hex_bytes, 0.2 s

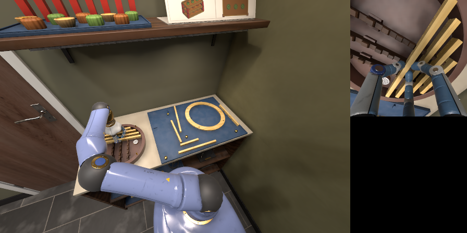R -351 635 407, 1 100 0, -24 0 97, 15, tips 0 -17 146, 11 8 146, -13 8 146. Base. Camera 1530, 0 73 69, 100 0 0

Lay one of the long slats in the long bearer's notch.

800800800800800800FFF80080080080080080080D7F77FF800800800
